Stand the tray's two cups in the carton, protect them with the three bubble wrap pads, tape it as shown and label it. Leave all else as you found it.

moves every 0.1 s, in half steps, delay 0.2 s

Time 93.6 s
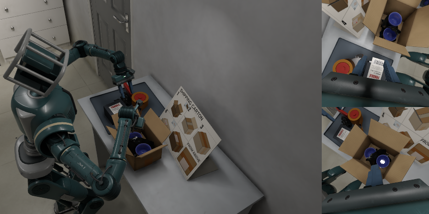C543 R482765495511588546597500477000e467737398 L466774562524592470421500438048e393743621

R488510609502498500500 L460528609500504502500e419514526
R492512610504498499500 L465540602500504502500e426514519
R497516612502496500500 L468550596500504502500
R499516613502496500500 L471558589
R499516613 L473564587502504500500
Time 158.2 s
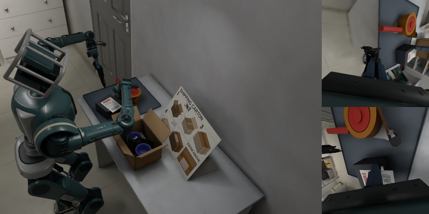C543 R452810582476591534566541437000e470758488 L413801652528584454524447419006e343747627

L509466480515500506500
L506460485513498504500
L501454496510498502500
L496464503
hold
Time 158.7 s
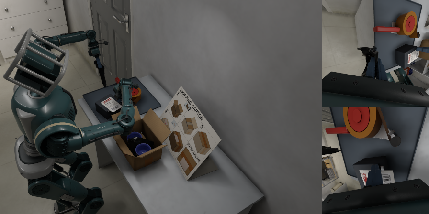C543 R453809582476591534566541437000e471758488 L416794646525590464526458413006e339744626

hold
hold
hold
L489498518496500501500
L483532523490500500500
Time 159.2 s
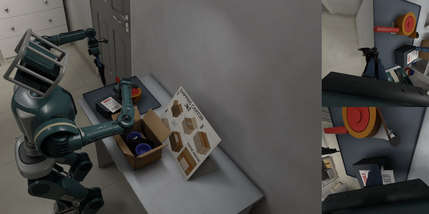C543 R452810582476591533566540436000e471758488 L416791647526590465526459413006e339744626

L482542529488500498500
R498510500 L480534531490500498500
L482530529488500498500
L484530525485500496500e523506505
L483532523485500496500e527506506
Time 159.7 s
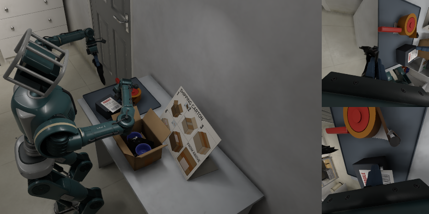C543 R452810582476591534566540436000e471758488 L411798654528585456525449418006e342746627

L485530522487500496500
L487530522488500498500
L489530520488500498500
L491528518487500496500
L490526516490500498500
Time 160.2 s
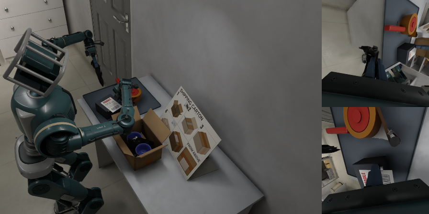C543 R452810582476591534566540436000e471758488 L407806660531578445523438425006e351750628

L492522513492500499500
L496518511492500499500
L498516510494500499500
L497514507494500499500
hold
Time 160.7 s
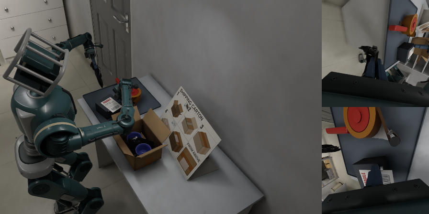C543 R452810582476591534566540436000e471758488 L406812663532573439522432430006e366756627

hold
hold
hold
R502496498 L503484504502500500500
R503482495 L502468502504500501500
R503468493 L500458500506500501500
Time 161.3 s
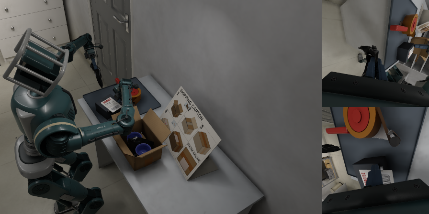C543 R452810582476591534566540436000e471758488 L405812664532572438522431431006e369757627

R506456489 L501452496508500501500
R513444482 L505440495510500502500
R518430469 L509428491513498504500
R527420453e530456455 L514422484515496504500
R534416442 L520422473517496504500
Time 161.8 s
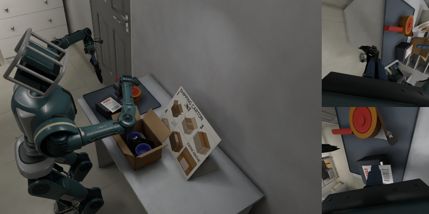C543 R455799578476591533566540436000e474752484 L406799663531577444523437426006e352748628

R539418437 L528424459519494503500
R542424433500502500540 L533424451519492503500
R552436427502502500540 L536426446519492503500
R559450424502502502540 L538428444519492503500
R565468423504502501540e517492423 L540432443519492503500
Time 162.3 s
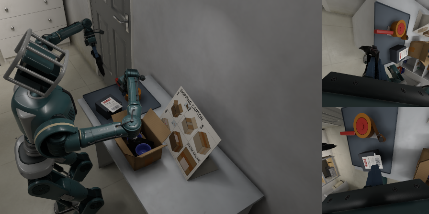C543 R465777562477591534565540436005e482743468 L413778654531586460530452418006e340742626

R569480421506502501540e514498419 L542434441517490504500
R573490420506504501540e508504420 L547440434515490504500
R575496422504504501540 L550448428515492504500
R575496422506504501539 L555454421513492504500
R577496420506504499500 L558462416511490504500e554478506
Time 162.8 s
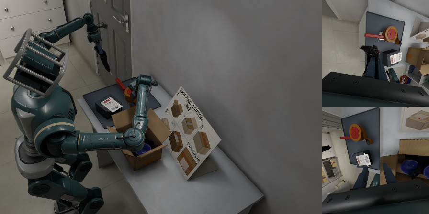C543 R483770541478589540563544436050e484743446 L425761637530593478538467414006e344740627

R577496420506504499500 L562468412509490507500
R573498422506504501500 L561474410507492507500
R570498427506504501500 L561480410507492507500
R559498438 L563480410507490505500
R535500464502502500500 L563482408505490505500
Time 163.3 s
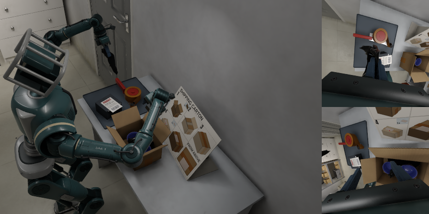C543 R503769520479586546561549437084e483746430 L441752614526596489547477415006e362734628

R516500485e499494490 L563488408503490506500e594470478
L565492409501490506500e593468470
L567496409501490506500
L569500407499490506500
L565502409499490506500
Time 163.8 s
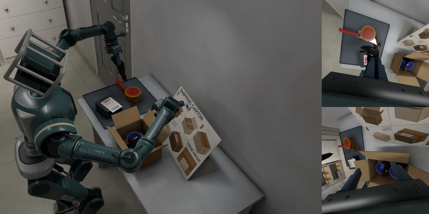C543 R510769513479585548560550437084e482745428 L458748589521598495556484419006e388727622

L562502414499490504500
L550502428498490502500
L530500455
L513500482500498500500
hold
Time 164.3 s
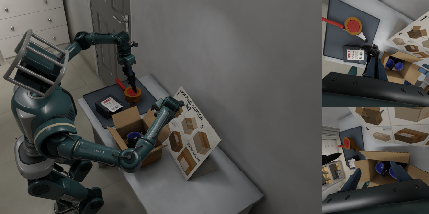C543 R510769513479586547560549437084e482745428 L474749567517599496563486424006e407723609

hold
L500500500
hold
L500498500
L500498498
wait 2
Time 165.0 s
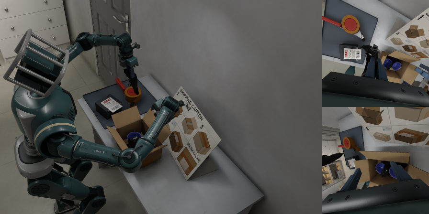C543 R510769513479586547560549437084e482745428 L475748566517598496564486424006e408723609

hold
B498499497
B491495485
L498498498 B482490466
L497496494 B473486450
B470484444
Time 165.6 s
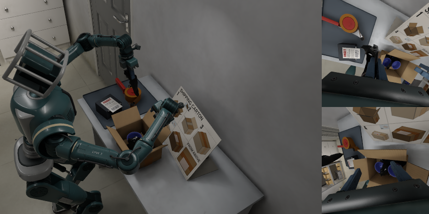C543 R508769504481586548557549434084e476745419 L476749558517598494560485421006e411723603

B471485447
B478488459
B488494477
hold
hold
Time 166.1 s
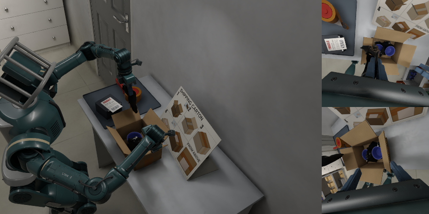C543 R498769469490585551545550426084e453745392 L475748528516598493546486413006e419723584

hold
hold
hold
hold
L502500498500506500500
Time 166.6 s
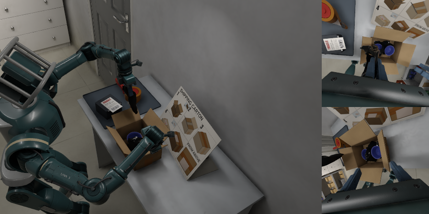C543 R499769470490586551545549426084e454745392 L475748529516598492547486413006e419723585

L505504477503530495500
L510508456505558491500
L512512448506572489500
L512512448506574487500
L512516446504572485500
L514522445504572485500e517514479
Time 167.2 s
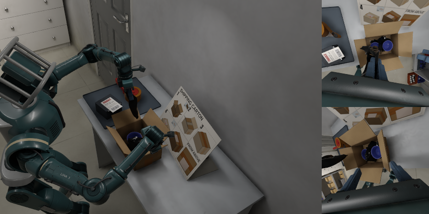C543 R499769470490586551545549426084e454745392 L477750520518598489506488401006e423725580

L517530441502572484500e515518481
L519540438499572480500
L521552436497570478500
L523560436493566479500
L520568446493552481500
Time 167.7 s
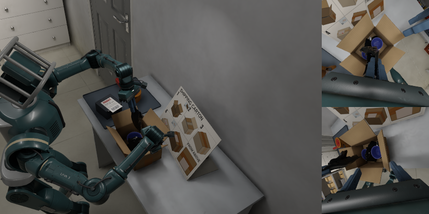C543 R499769470490586551545549426084e454745392 L481758505522595477442494419006e428732575

L516572461496534486500
L509576476497518494500
L505576491
L494570513e489532520
L484564529
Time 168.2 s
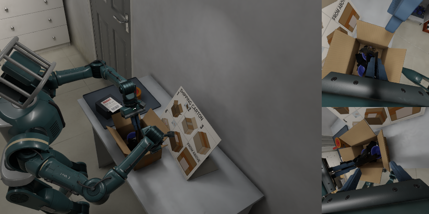C543 R499769470490586551545549426084e454745392 L485777494522591465417499444006e430746573

L475556538502500500500
L474554540504500501500
L474552540507500505500
L475550536509500507500
L480546531514500510500
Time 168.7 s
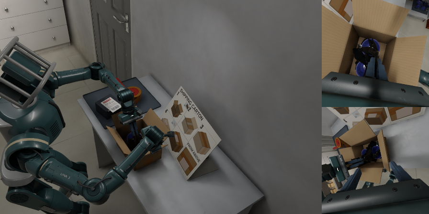C543 R499769470490586551545549426084e454745392 L480793502522592467417500444006e424753582

L486540526516500510500
L490526516511500506500
hold
hold
hold
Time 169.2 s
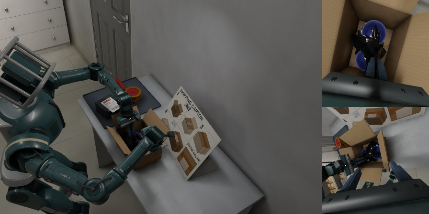C543 R499769470490586551545549426084e454745392 L476803509516596476417500444006e423755583

hold
hold
L502500502
hold
hold
hold
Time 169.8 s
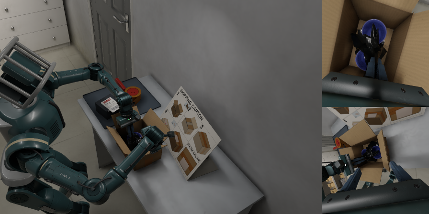C543 R499769470490586551545549426084e454745392 L476803509516596476417500444006e423755583

L503460493493500497500
L510420484489500492500e501468506
L516406473484502488500e504464501
L523414462482502489500
L533432449480500489500
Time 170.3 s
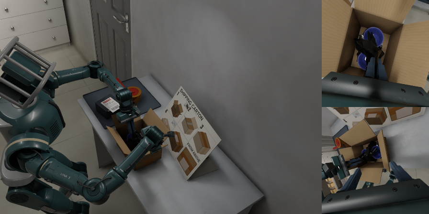C543 R499769470490586551545549426084e454745392 L478790506521593469417500444006e423750583

L539450437480500487500
L543478435484500488500
L540502441489500492500
L525508462
hold
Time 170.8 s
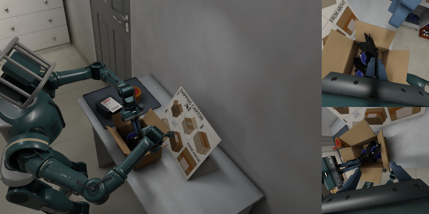C543 R499769470490586551545549426084e454745392 L488780490529585456417499444006e429749574

hold
hold
L500502500
hold
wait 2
L500502500
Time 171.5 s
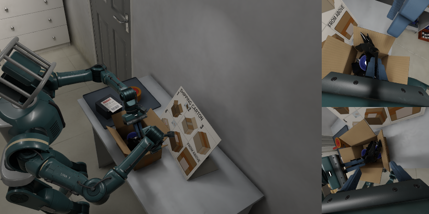C543 R499769470490586551545549426084e454745392 L489780489530584455417499444006e429750573

hold
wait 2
L489518518504512501500
L477536534509524503500
L472544543509528505500
L472544541511526506500
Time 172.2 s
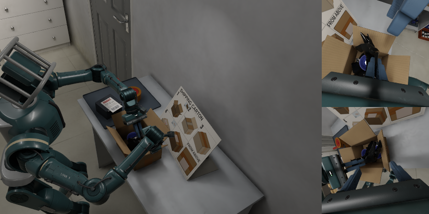C543 R499769470490586551545549426084e454745392 L487783491527586456414500449006e428752575

L475544536513522506500e489504518
L479544534513520506500
L482542531515516506500
L482546529517512506500
L485542522517508506500
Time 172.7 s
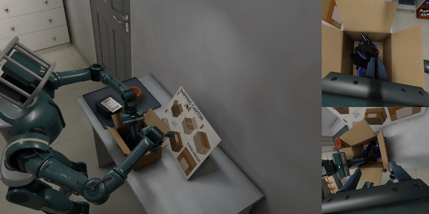C543 R499769470490586551545549426084e454745392 L481795501513591461405499468006e425754580

L489538518517504506500
L496522511512502502500
L499508504
L500500500500500500500
hold
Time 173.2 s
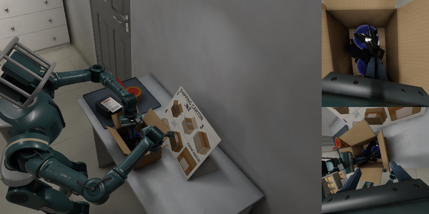C543 R499769470490586551545549426084e454745392 L478803506508596472404500473006e425755579

L500500500
hold
L500500500500500500538
hold
hold
hold
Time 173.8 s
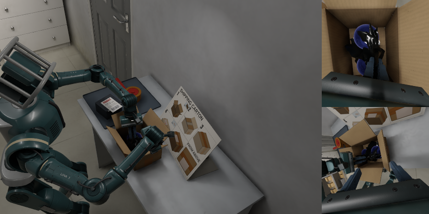C543 R499769470490586551545549426084e454745392 L478803506508596472404500472019e425755579

hold
hold
hold
hold
L496486503
L493460509
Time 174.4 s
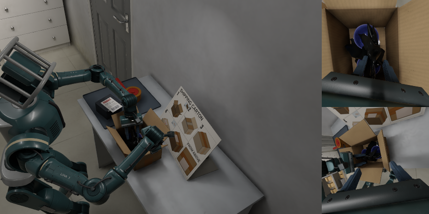C543 R499769470490586551545549426084e454745392 L478803506508596472404500472044e425755579

L491438518500494502500
L489428520501482506500
L485428522500462512500e492458517
L482434527499442518500
L478440530497430523500
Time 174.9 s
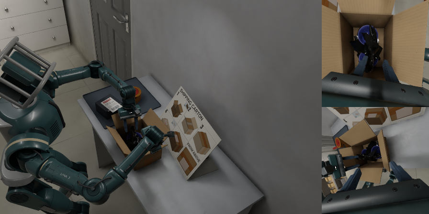C543 R499769470490586551545549426084e454745392 L475788510508596473409496459044e424747582

L476446532495426523500
L473456534491426522460
L469470539487426520460e462488544
L466480546482426517460e448494556
L465490550478428515466
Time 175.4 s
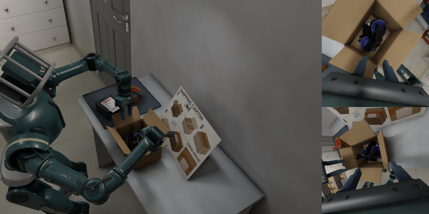C543 R499769470490586551545549426084e454745392 L468775519507596471457477413034e417741591

L464498554476428514500
L464500554476428514500
L466500554476428514500
L467500551475432512500
L474502540481448509500
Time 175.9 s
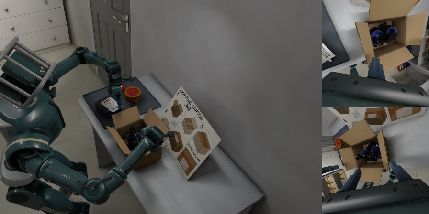C543 R499769470490586551545550426084e454745392 L459773533519589460523456413000e397744607

L485500522489470506500
L495500507496488503500
L500500502
hold
hold
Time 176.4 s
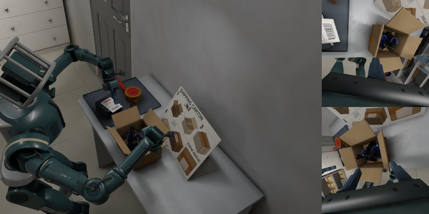C543 R499769470490586551545549426084e454745392 L456773539527586457546450427000e387745611

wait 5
L529502467511500508526e565486472
Re500500500 L559506436525500516500e628474434
Re500504500 L573514420532502522500e646470407
L567526423532500524500
L562542430532500524500
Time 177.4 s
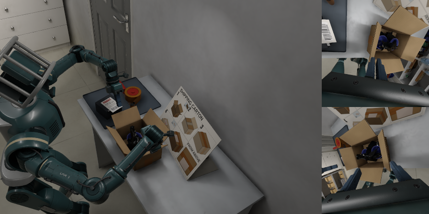C543 R499769470490586551545549426084e454745392 L464774530519593467549462422015e408741600

L558558439530502524500
L541568453523502521500
L522572468516500512500
L506572483507500505500
L495568491
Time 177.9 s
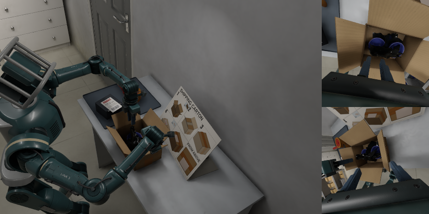C543 R499769470490586551545549426084e454745392 L478788514498600492553494415026e429742574

L489558494e497522505
L487550494
L487544494
L487534494
L491484497
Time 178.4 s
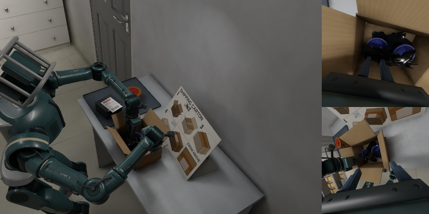C543 R499769470490586551545549426084e454745392 L476804512497600493553496415026e429748573

L494434501500500500474
L491406507497500496500
L487404518493500493500
L477408536484498486500e458464567
Re500500500 L464418554477498479500e431476595
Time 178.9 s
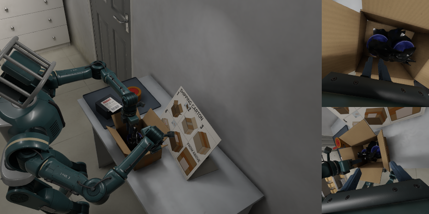C543 R499769470490586551545550426084e454745392 L473793512499600492553494415008e427742578

L452436572470498474500e404502614
Re500494498 L447456581466500475500e380516617
L446484585466500479500
L453500578471500482500
L469502551482500489500
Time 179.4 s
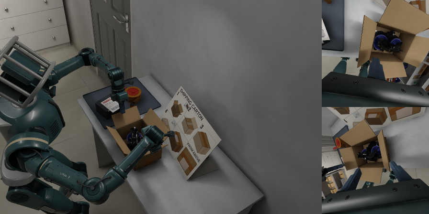C543 R499769470490586551545549426084e454745392 L462775530519593468549463421000e400743605

L483502523491500495500
L495502505
L500502502
L500500502500500500500
L500500500
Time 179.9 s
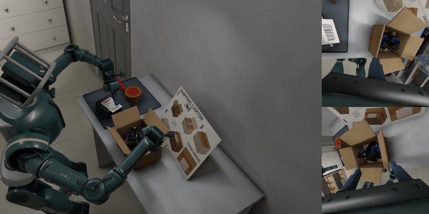C543 R499769470490586551545549426084e454745392 L456776539526586457546450427000e387745611

R500506500 L500506498
R500536500 L499536496
R498568500 L499566492
R488570516 L510564474
R479550534 L523538454
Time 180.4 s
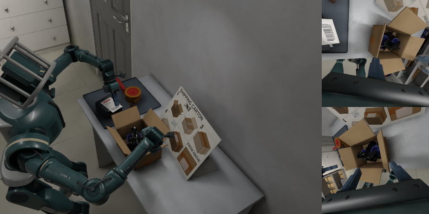C543 R499774470490586551545549426084e453749391 L456781538526586457546450427000e386748611

R467524551 L533514440
R462504558 L539500437e568500466
R461498561e511496523 L539496439e563496464
R463502560 L536502442
R466510558 L533516449493500497500
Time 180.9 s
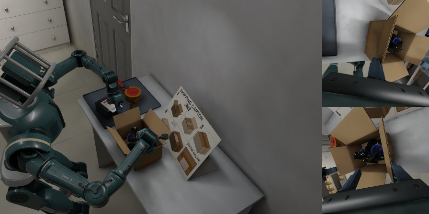C543 R492783481490586550545549426085e454752395 L464787525526587457546450427000e401750604

R468520553 L528528455487500492500
R474530542 L518534473480500487500
R477538534499500496500 L510536486475500484500
R480542525495500493500 L500534500471500482500
R483542519490502489500 L495534509473500484500
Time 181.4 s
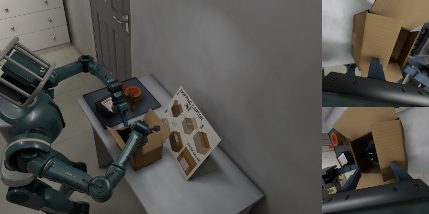C543 R484787494490586550546548425085e456754401 L471793514532579448542439433000e404757601

R488538514481502483500 L494526511484500490500
R491532509474502478500
R495526507470502476500 L497508507500500502500
R495524507470500476500e514474542
R495520507470500476500 Le500496502
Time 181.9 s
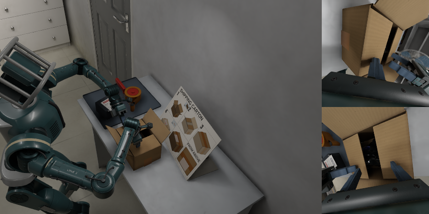C543 R480796498506593535551528418084e459752407 L470797515540566436535425444000e396763604

R495516505472502478500 L499506504
R496512503482502487500
hold
hold
R500504500
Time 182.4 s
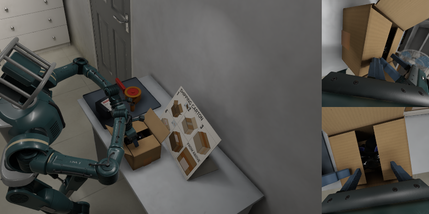C543 R479800499523596513553499415084e461747417 L470797515539566436535425444000e396762604

L501496506502500502500
L504468530507500505500
L514436553513502508500
L535424555522502513500
L557430544529502516500
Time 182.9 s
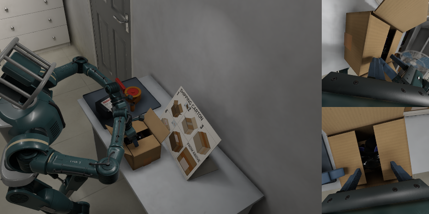C543 R479800499523596513553499415084e461747417 L471791521536571439537429440000e396758606

L574436535531502520500
L582444532531500520500
Re500500498 L590460531533500519500e585438422
L596478530533500517500e581442409
L589496527529500516500e571458404
